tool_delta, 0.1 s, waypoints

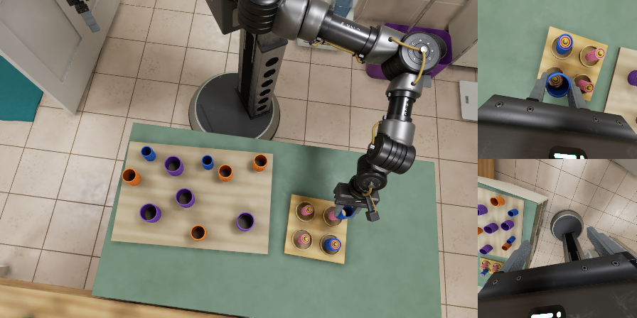R -364 673 591, 0 100 0, -41 0 91, 110. L 349 963 115, -4 92 -38, -99 0 12, 37. Camera 1101, 3 96 28, 100 -3 0

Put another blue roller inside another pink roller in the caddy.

R500500500500500500500 L489502522499500501492
